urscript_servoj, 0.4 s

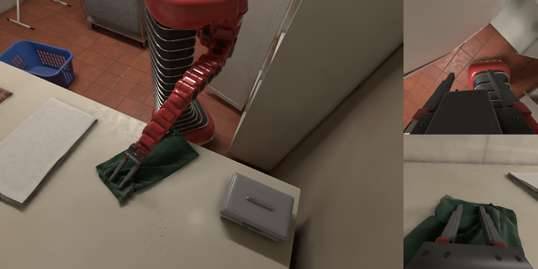R joints 123 31 12 -5 -22 -3 -158, -558 -683 914, -78 -47 -41, -51 86 0, 39. L joints -6 4 -34 36 -87 -38 -50, 406 169 697, 0 0 -100, 0 -100 0, 80. Torso joints 569. Camera -451 -1032 1750, 29 45 -84, 92 -38 12
servoj([2.1453, 0.5465, 0.2042, -0.0861, -0.3811, -0.0507, -2.7648]) # right
rq_move(130) # right
servoj([-0.0972, 0.0743, -0.5922, 0.6248, -1.5248, -0.6706, -0.8650]) # left
rq_move(0) # left
set_torso([0.569])

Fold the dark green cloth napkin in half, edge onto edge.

servoj([2.2008, 0.5645, 0.1912, -0.1147, -0.4469, -0.0313, -2.7287]) # right
rq_move(0) # right
servoj([-0.0961, 0.0734, -0.5935, 0.6244, -1.5230, -0.6694, -0.8635]) # left
set_torso([0.570])
